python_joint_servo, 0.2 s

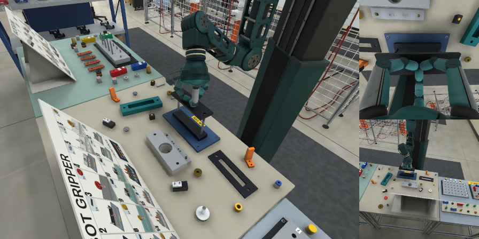R joints -16 -7 134 38 -108 127, 300 127 127, 1 -3 -100, -4 -100 3, 6, tips 0 -12 136, 10 6 136, -9 5 136. Torso joints 738. Base. Camera 433 659 551, -13 -72 -68, -99 14 4
arm.servo_j([-0.285, -0.120, 2.343, 0.662, -1.887, 2.210])
arm.gripper.move(0.006)
arm.move_thumb(0.000, -0.012, 0.136)
arm.move_index(0.010, 0.006, 0.136)
arm.move_middle(-0.009, 0.005, 0.136)
torso.move(0.738)
base.move(0.000, 0.000, 0.000)

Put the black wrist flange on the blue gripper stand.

arm.servo_j([-0.289, -0.121, 2.334, 0.656, -1.878, 2.206])
arm.move_thumb(0.000, 0.005, 0.122)
arm.move_index(-0.012, -0.008, 0.112)
arm.move_middle(0.012, -0.009, 0.112)
